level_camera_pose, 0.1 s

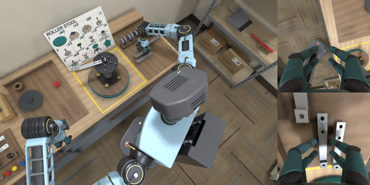R 124 1033 746, 8 99 -10, 63 -13 -76, 32, tips 19 -24 131, 19 24 131, -19 24 131, -19 -24 131. L -266 734 70, 0 100 1, -37 0 93, 26, tips 18 21 131, 19 -21 131, -19 -21 131, -19 21 131. Base. Camera 1861, 8 93 35, 100 -9 0
R531758436508599490563487424032t500500500i500500500m500500500r500500500 L434683267500600501463500593026t500500500i500500500m500500500r500500500 B500500500

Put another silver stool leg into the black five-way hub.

R531762437508599490563487424032t500499500m500501500 L433683267500600501463500593026m500500499
